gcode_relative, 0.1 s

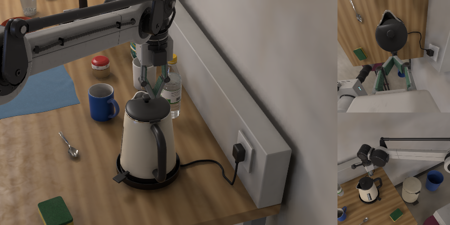R 564 530 297, 0 0 -100, 100 4 0, 0. Camera 264 -556 1095, 24 76 -61, 96 -28 2

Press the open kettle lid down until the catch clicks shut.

G91 G1 X-0.1 Y4.9 Z-1.4 A0.0 B0.0 C0.0 S0.9
